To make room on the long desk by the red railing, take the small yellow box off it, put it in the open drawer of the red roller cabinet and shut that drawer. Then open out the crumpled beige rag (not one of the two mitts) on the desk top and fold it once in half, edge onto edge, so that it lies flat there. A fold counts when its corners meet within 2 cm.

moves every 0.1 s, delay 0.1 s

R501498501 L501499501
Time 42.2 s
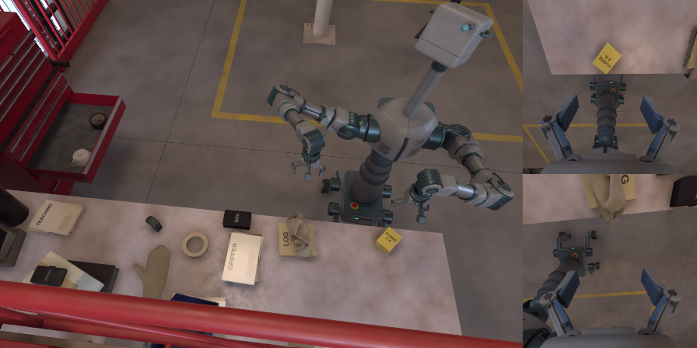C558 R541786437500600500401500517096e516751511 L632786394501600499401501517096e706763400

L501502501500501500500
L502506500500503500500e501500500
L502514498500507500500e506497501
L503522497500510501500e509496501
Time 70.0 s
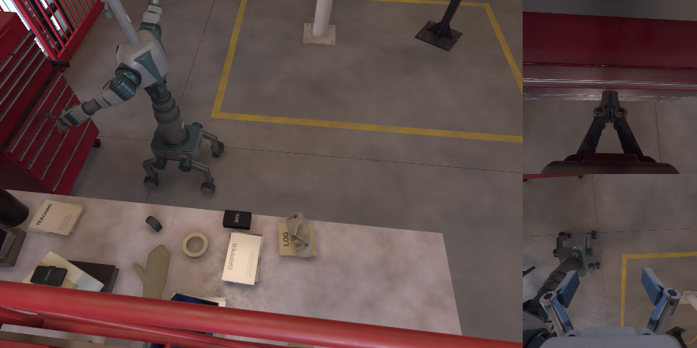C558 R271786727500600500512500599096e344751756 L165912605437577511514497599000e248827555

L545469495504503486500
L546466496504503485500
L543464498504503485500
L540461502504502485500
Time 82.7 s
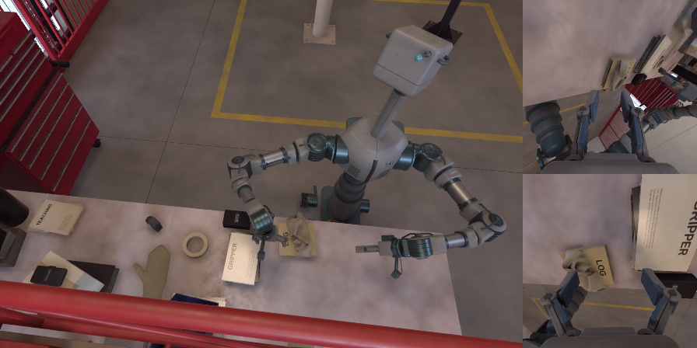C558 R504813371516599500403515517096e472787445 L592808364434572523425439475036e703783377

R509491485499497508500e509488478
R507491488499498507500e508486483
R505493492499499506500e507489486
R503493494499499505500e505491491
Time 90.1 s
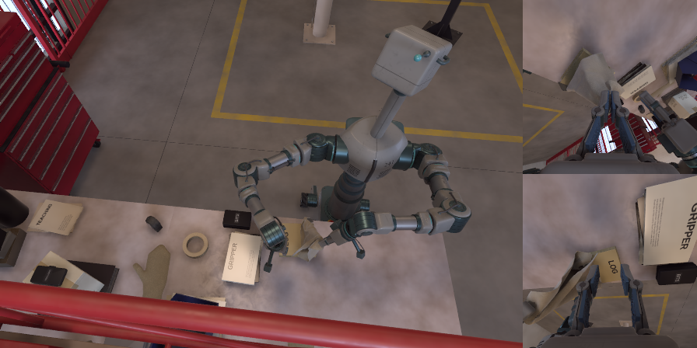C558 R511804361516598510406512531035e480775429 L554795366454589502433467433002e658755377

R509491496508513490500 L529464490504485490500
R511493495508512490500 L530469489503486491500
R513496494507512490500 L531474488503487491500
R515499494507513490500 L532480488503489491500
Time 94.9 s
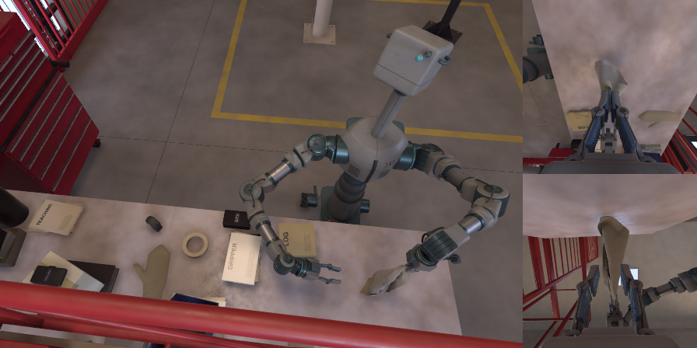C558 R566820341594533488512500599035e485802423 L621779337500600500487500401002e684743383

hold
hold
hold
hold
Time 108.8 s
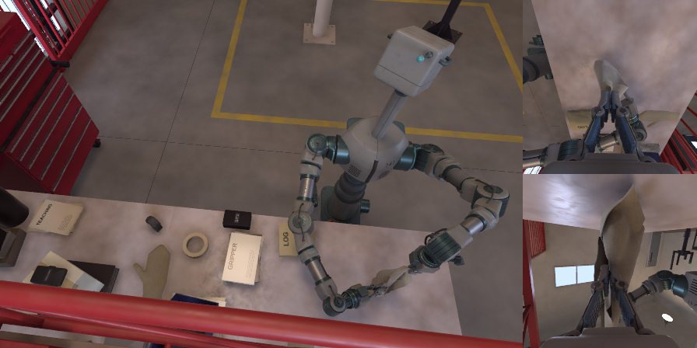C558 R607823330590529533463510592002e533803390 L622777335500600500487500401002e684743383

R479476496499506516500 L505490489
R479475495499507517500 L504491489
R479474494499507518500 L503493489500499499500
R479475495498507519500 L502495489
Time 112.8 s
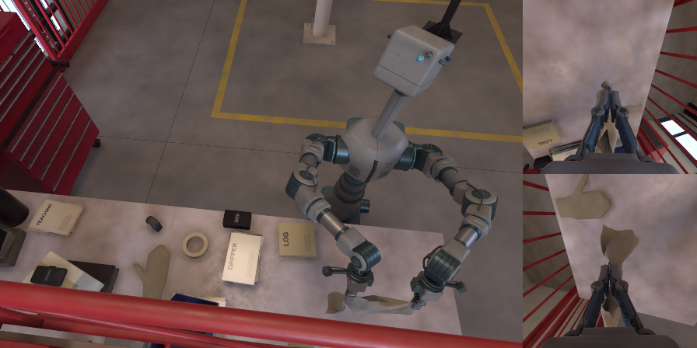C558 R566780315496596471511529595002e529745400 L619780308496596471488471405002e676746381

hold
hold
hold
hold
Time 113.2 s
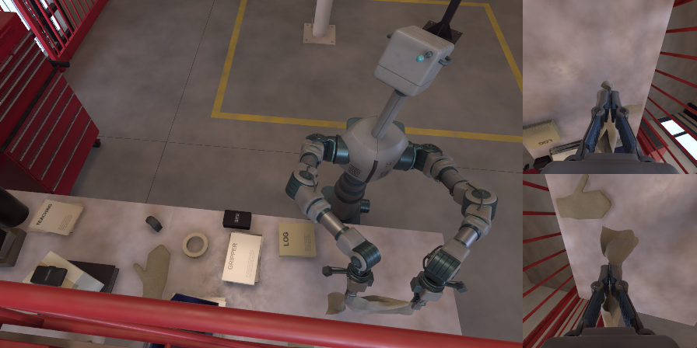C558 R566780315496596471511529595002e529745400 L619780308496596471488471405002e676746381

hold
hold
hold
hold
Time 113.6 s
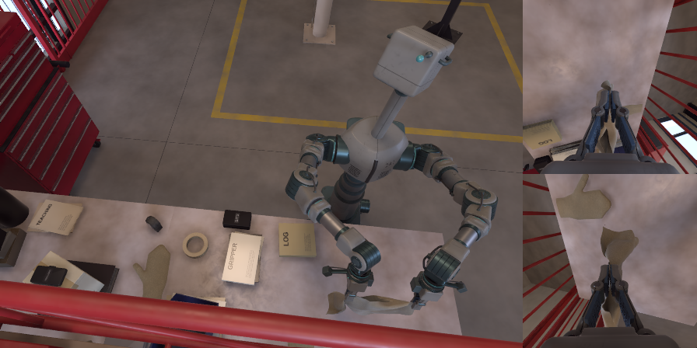C558 R566780315496596471511529595002e529745400 L619780308496596471488471405002e676746381

hold
hold
hold
hold
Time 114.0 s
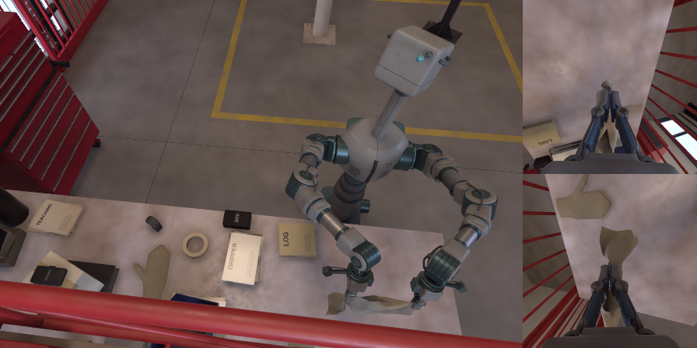C558 R566780315496596471511529595002e529745400 L619780308496596471488471405002e676746381

hold
hold
hold
hold
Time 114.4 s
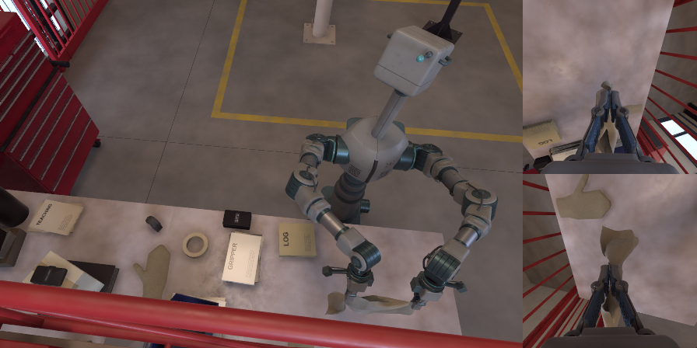C558 R566780315496596471511529595002e529745400 L619780308496596471488471405002e676746381

hold
hold
hold
hold
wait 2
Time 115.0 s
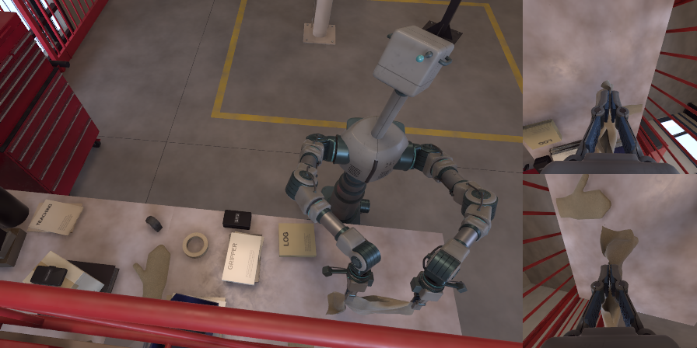C558 R566780315496596471511529595002e529745400 L619780308496596471488471405002e676746381

hold
hold
hold
hold
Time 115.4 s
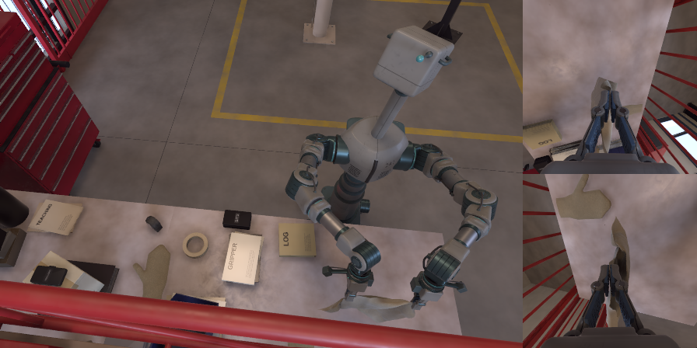C558 R566780315496596471511529595002e529745400 L619780308496596471488471405002e676746381

hold
hold
hold
hold
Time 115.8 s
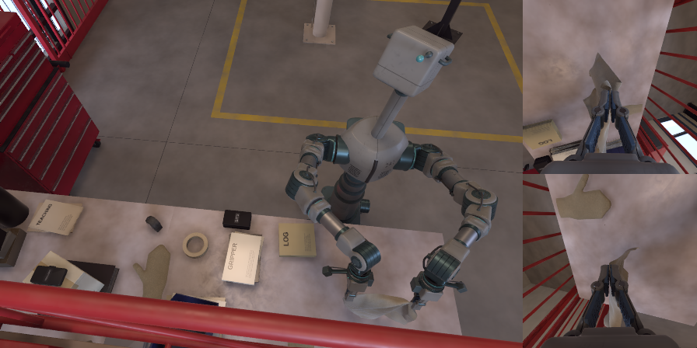C558 R566780315496596471511529595002e529745400 L619780308496596471488471405002e676746381

hold
hold
hold
hold
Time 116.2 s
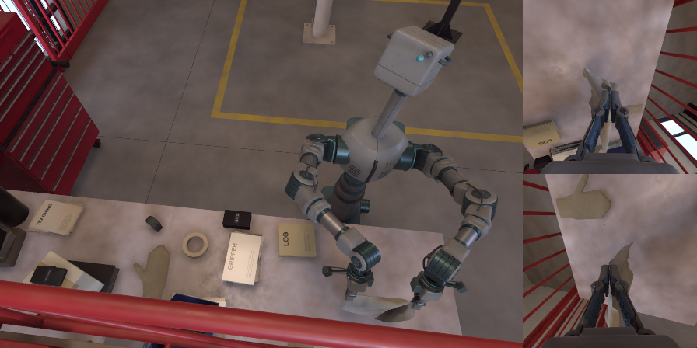C558 R566780315496596471511529595002e529745400 L619780308496596471488471405002e676746381

hold
hold
hold
hold
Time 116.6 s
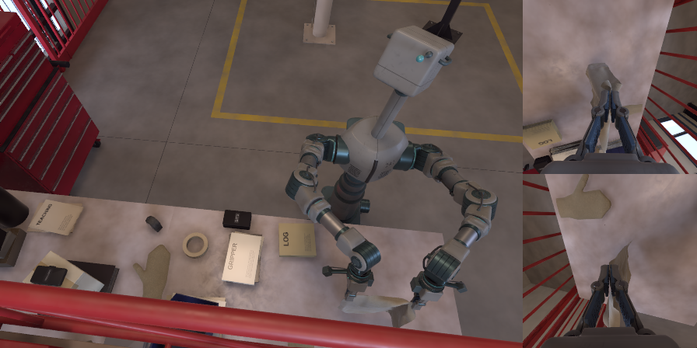C558 R566780315496596471511529595002e529745400 L619780308496596471488471405002e676746381

hold
hold
hold
hold
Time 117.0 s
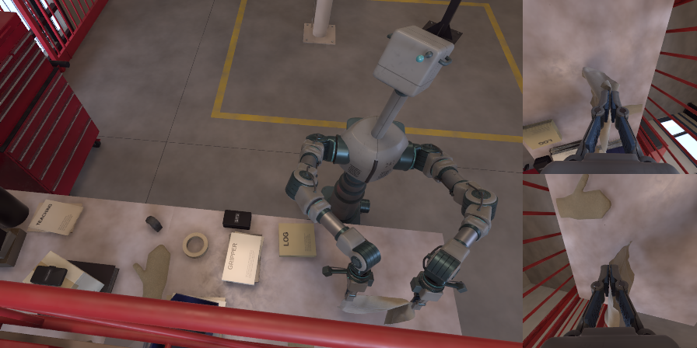C558 R566780315496596471511529595002e529745400 L619780308496596471488471405002e676746381

hold
hold
hold
hold
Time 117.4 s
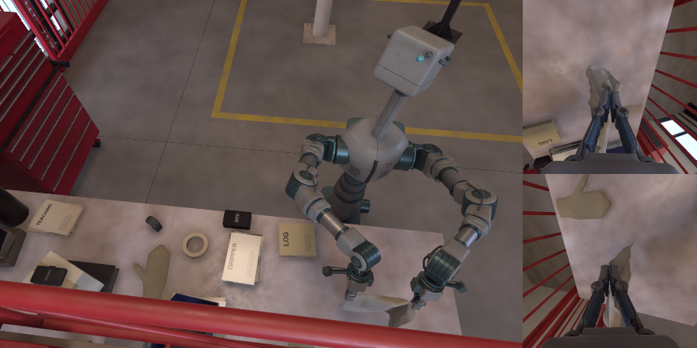C558 R566780315496596471511529595002e529745400 L619780308496596471488471405002e676746381

hold
hold
hold
hold
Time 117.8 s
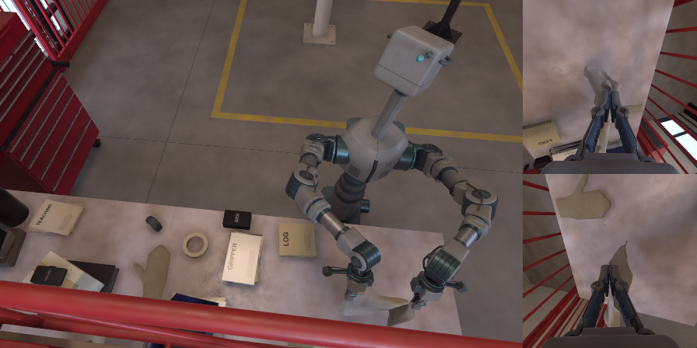C558 R566780315496596471511529595002e529745400 L619780308496596471488471405002e676746381

hold
hold
hold
hold
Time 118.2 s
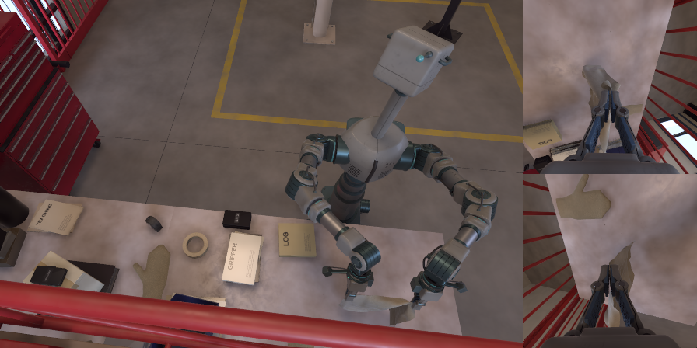C558 R566780315496596471511529595002e529745400 L619780308496596471488471405002e676746381

hold
R500498501
R500499499 L500500500
R499501497500501500500 L501502497
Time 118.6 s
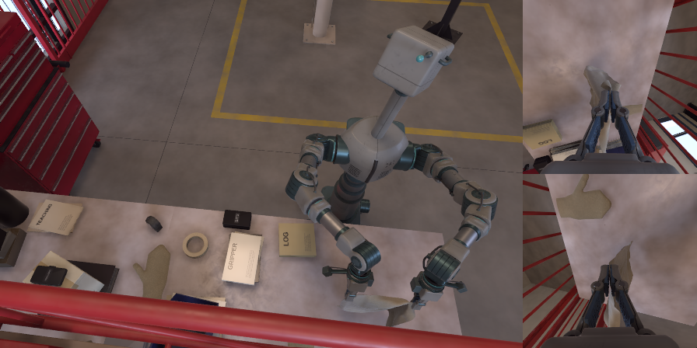C558 R566780315496596471511530595002e529745400 L619780308496596471488471405002e675746381

R497503494 L501504493
R496505491 L501506490
R496506489 L501506489499499500500
R496506490 L502505490
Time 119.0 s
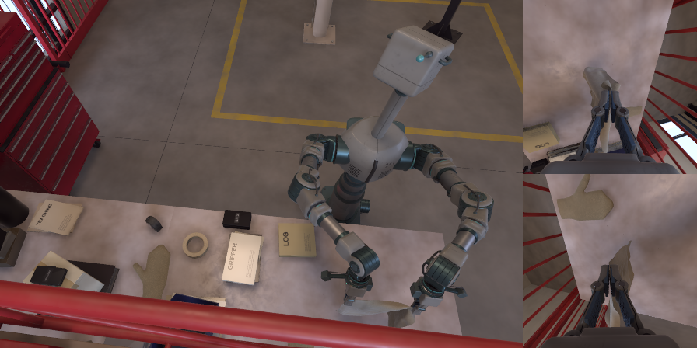C558 R565782311496596471512529595002e531746398 L619783304497596471488471405002e673747379

R497504493499500500500 L502504493
R498502496 L501502496
R499500499
L501498501
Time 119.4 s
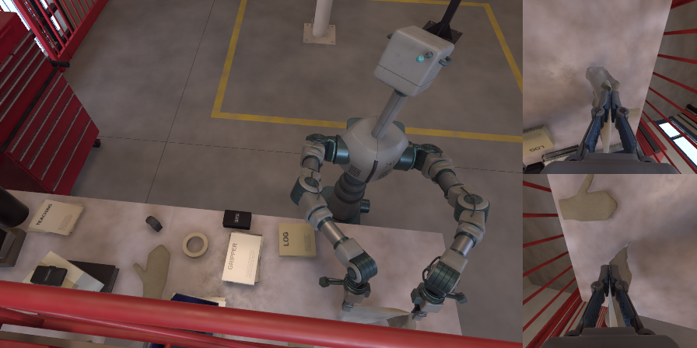C558 R563784308496596471512529595002e534749396 L619785301497596471489470405002e670749378

hold
hold
hold
hold
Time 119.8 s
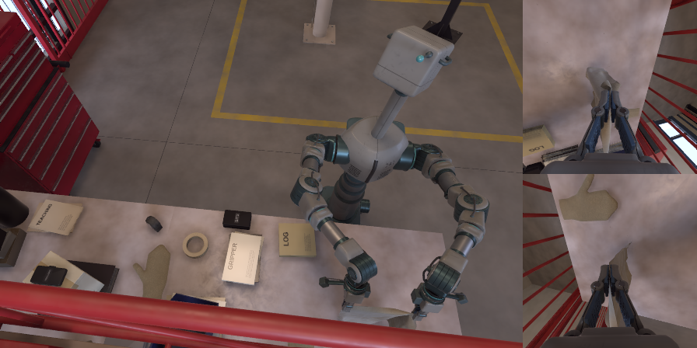C558 R563784308496596471512530595002e534749396 L619784301497596471489470405002e670750378

L500499502
hold
L500499503
hold
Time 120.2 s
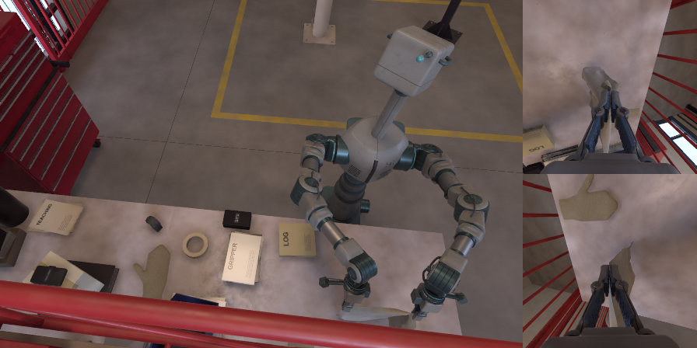C558 R563784308496596471512530595002e534749396 L619785301497596471489470405002e670750378

hold
hold
hold
hold
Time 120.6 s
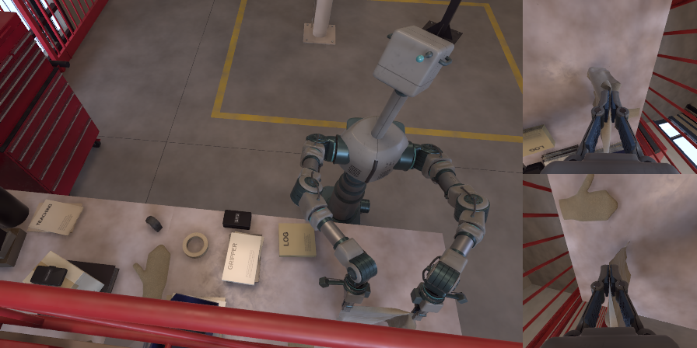C558 R563784308496596471512530595002e534749396 L619785301497596471489470405002e671749378

hold
hold
hold
hold
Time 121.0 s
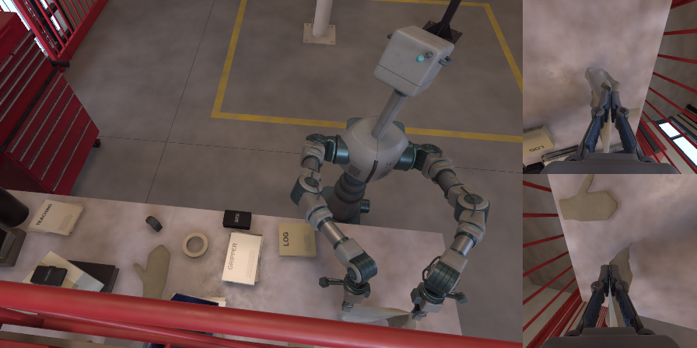C558 R563784308496596471512530595002e534749396 L619785301497596471489470405002e671749378

hold
hold
hold
hold
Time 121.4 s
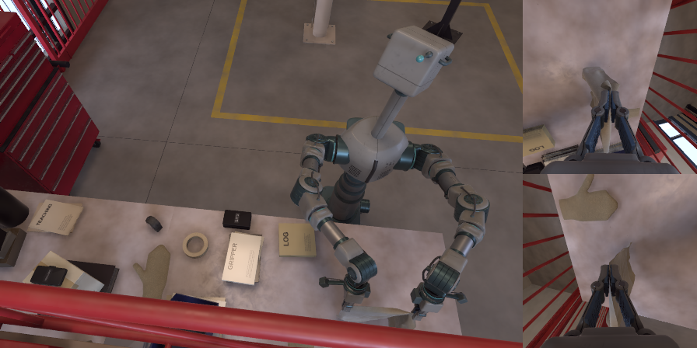C558 R563784308496596471512530595002e534749396 L619785301497596471489470405002e671749378

hold
hold
hold
hold
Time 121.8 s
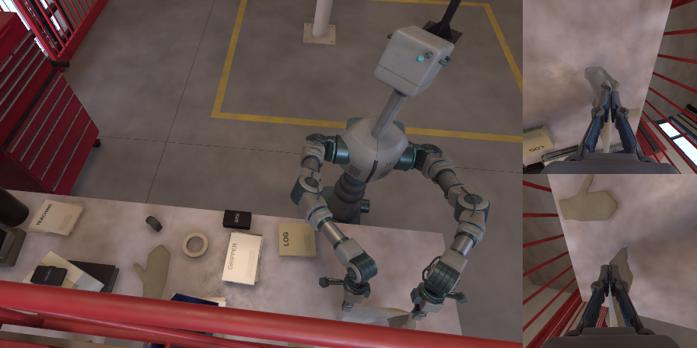C558 R563784308496596471512530595002e534749396 L619785301497596471489470405002e671749378

hold
hold
hold
hold
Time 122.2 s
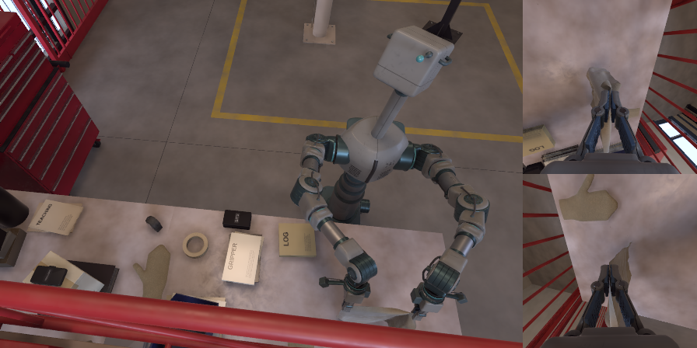C558 R563784308496596471512530595002e534749396 L619785301497596471489470405002e671749378

hold
hold
hold
hold
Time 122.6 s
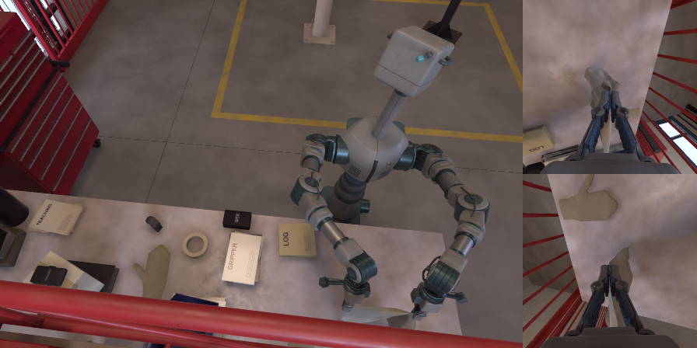C558 R563784308496596471512530595002e534749396 L619785301497596471489470405002e671749378

hold
hold
hold
hold
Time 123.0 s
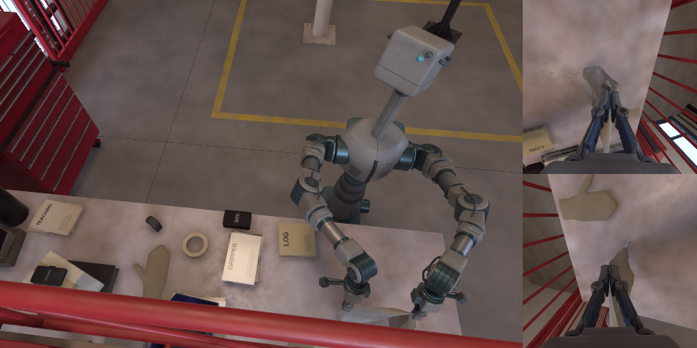C558 R563784308496596471512530595002e534749396 L619785301497596471489470405002e671749378

R500501506499500500500 L501501505499500500500
R501505511 L502505510
R502511519498500500500 L502510518498501501500
R503516526498500500500 L503515525497501501500
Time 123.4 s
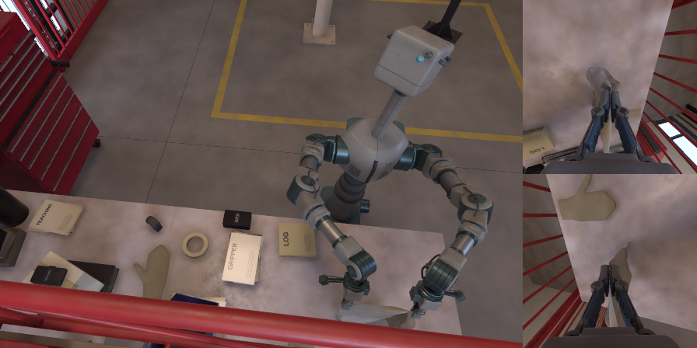C558 R564786310496595469512531594002e531749397 L620787303497595469489469406002e673749379

R504520533 L505519532
R505523537500500500500e475499513 L505522536
R505525539 L505525537
R504526539502500499500 L505526538502500500500
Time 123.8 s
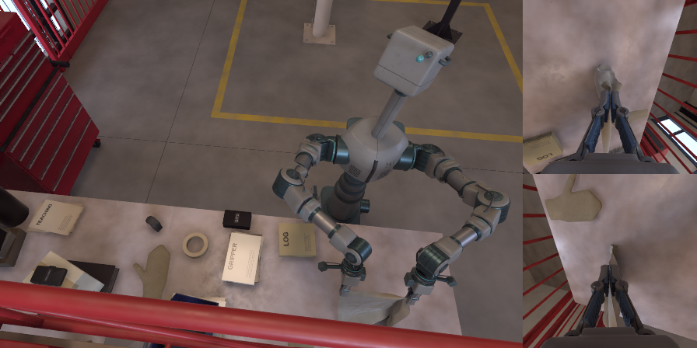C558 R565796324495594467512534593002e518747403 L621796317496594467488467407002e688749381

R504526538503500499500 L505526538503500500500
R504526538504500499500 L504525537503500500500e513505502
R505526538 L504526537503500500500e512503503
R505525539503500500500 L504525538503500500500e511505502
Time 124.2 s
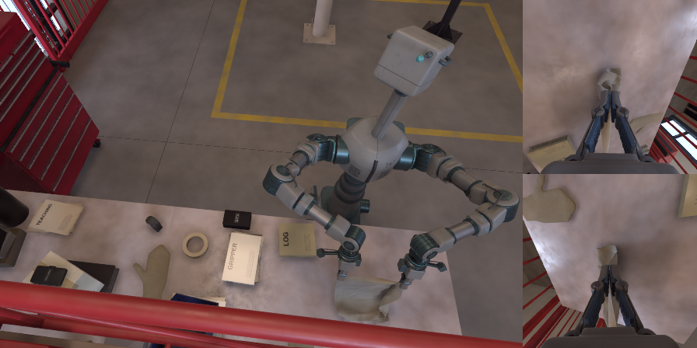C558 R567808339496595470512531594002e510748408 L623808332496595469488469406002e697750383

R505525539504500500500 L504525538504500500500
R504526538504500499500 L505526538
R504526538503500499500e493507502 L505526538503500499500
R504525538503500500500e495505501 L505526537503500499500
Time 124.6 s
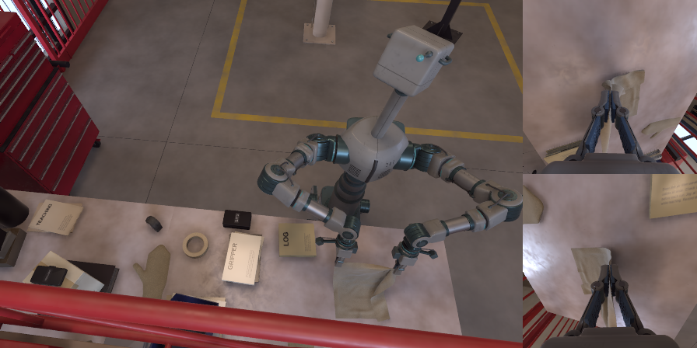C558 R569820355497596473512527596002e505750410 L626820348496596473488473405002e703752384

R505525538503500500500e497506499 L504526538503500500500
R505525538503500499500e498508498 L504526537503500500500
R505526538503500499500e498509497 L504525537503500500500
R504524537504500499500e499510496 L504524537504500500500
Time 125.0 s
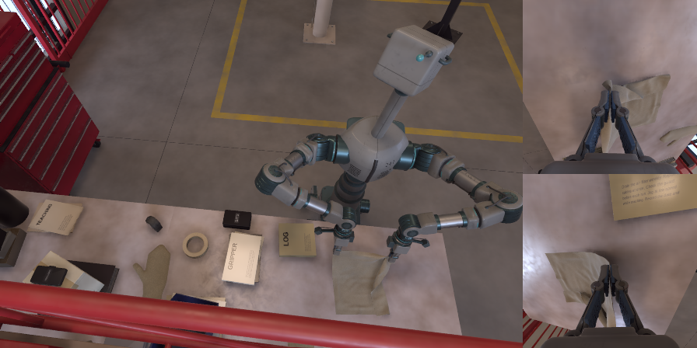C558 R571831371497597477512524596002e503752411 L627832364497597477488477404002e705756384

R504522535504500500500e501510494 L504522535504500499500
R504519533505500500500e501510494 L504520532504500499500
R503516529506500499500e502509495 L503517528505500499500
R503514524506500499500 L503514524506500500500
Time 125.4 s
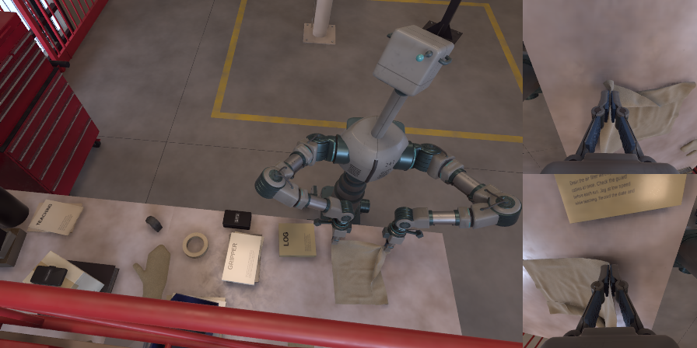C558 R573841385498598483512518598002e503756409 L629842378498598482488482402002e705759382

R502511519505500499500 L502511519505500500500
R502509514504500499500 L502510514504500500500
R501507508 L501507508503500500500
R501505504502500500500 L500504504502500500500
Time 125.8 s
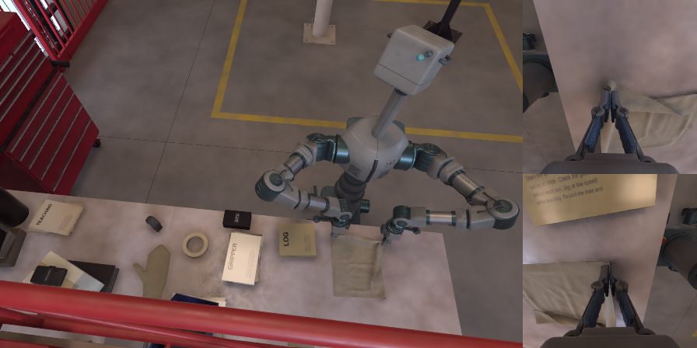C558 R574847392499599489513511599002e503759408 L630847385498599489488489401002e704763381

hold
hold
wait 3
R500499500 L500499500
hold
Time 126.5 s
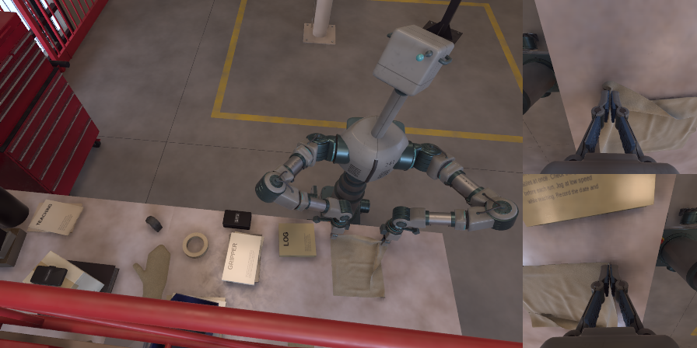C558 R574848392499600490513510599002e503760407 L630848386498599490488490401002e704764381

hold
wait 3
L500498501500500500514
hold
hold
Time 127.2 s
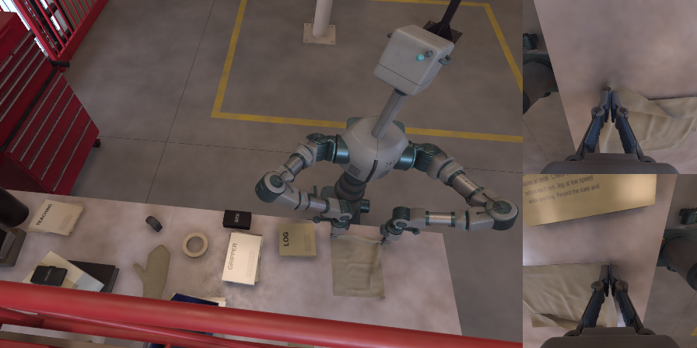C558 R574848392499600490513510599002e503760407 L630848385498599490488490401004e704764381

hold
L500496501500500500514
L500492501
L502487501
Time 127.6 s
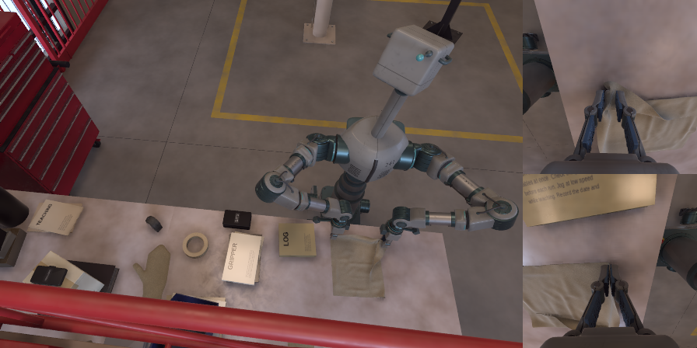C558 R574848392499600490513510599002e503760407 L630847385498599490488490401024e704764381

L504481502501500499500e505488506
L508476504503500499513e510486510
L512474506505500499500
L515477507506500499507
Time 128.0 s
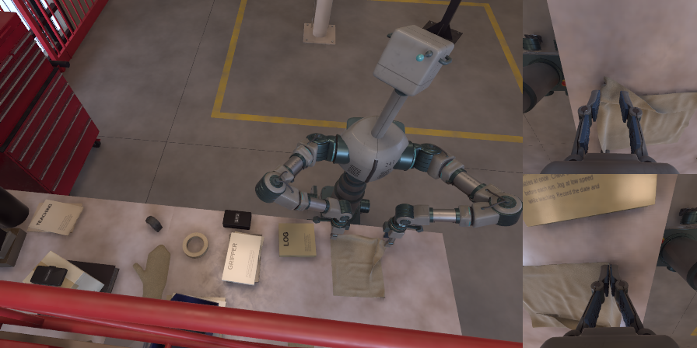C558 R574848392499600490513510599002e503760407 L632840386499600492487492401038e707759384

L514483507506500499500
L510490505504500499500
L505495503502500499500
hold
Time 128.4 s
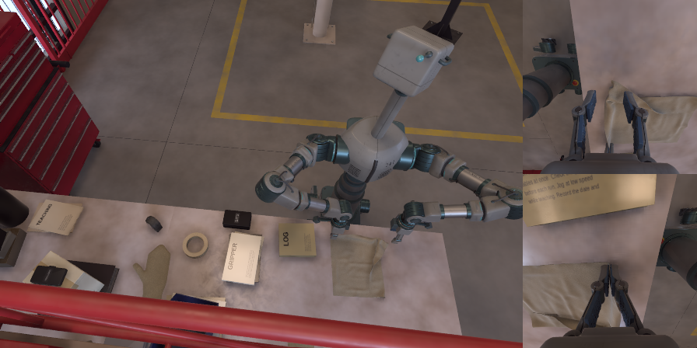C558 R574848392499600490513510599002e503760407 L637833388500600499487499401045e714757388

hold
hold
L499501500500502500500
L498504500500505500500
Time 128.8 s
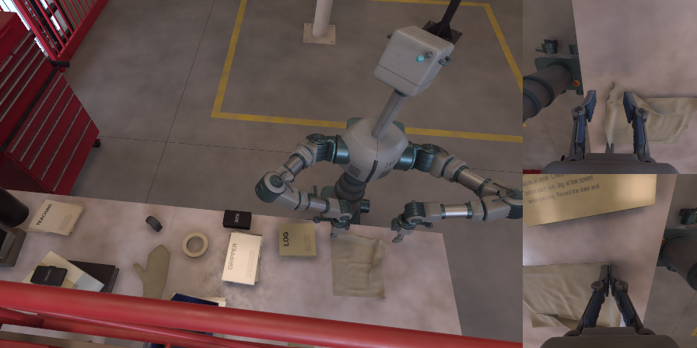C558 R574848392499600490513510599002e503760407 L638833388501600500487500401045e714757389

L496507500500508500500
L495510500500511500500
L494513500500514500500
L494515500499515501500
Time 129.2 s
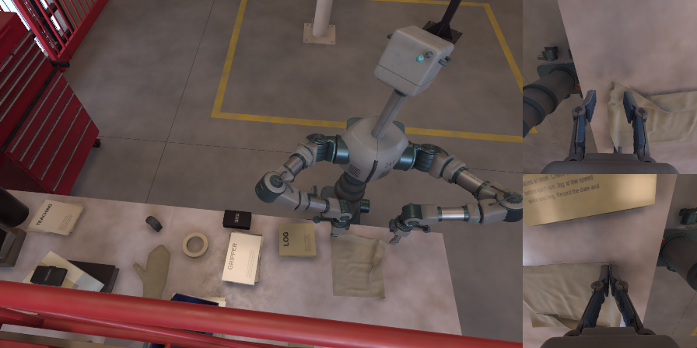C558 R574848392499600490513510599002e503760407 L636837388501600500474501404045e712759387

L495517500499513501500e493508493
L496518500500510500500
L497516500500506500500
L499514501
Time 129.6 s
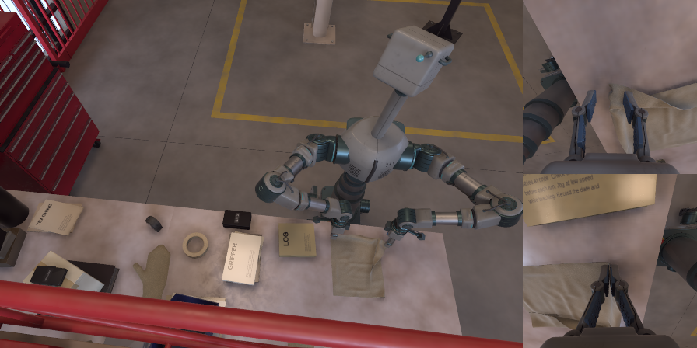C558 R574848392499600490513510599002e503760407 L634845387500600500457500410045e709763383

L500510501
L500506501
hold
hold
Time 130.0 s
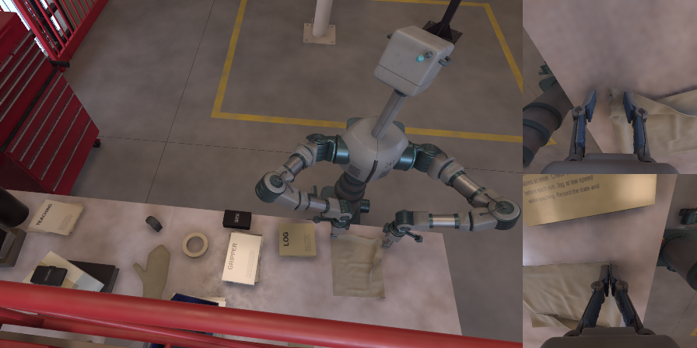C558 R574848392499600490513510599002e503760407 L634849387500600500456500410045e708766382

hold
L500499501
L500500501
L500501501
L500501501500501500500
L500501501
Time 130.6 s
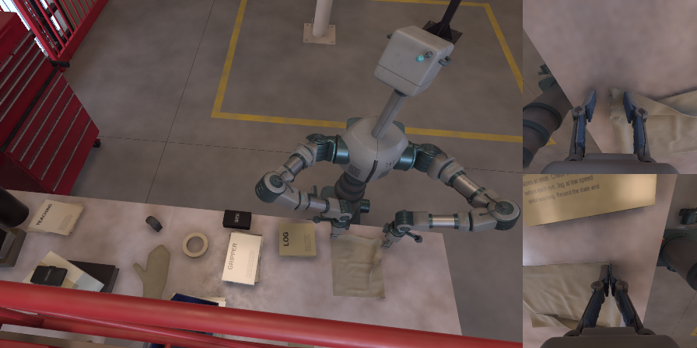C558 R574848392499600490513510599002e503760407 L634850387500600500457500410045e708767382

hold
L500499501500500500491
L500499501
hold
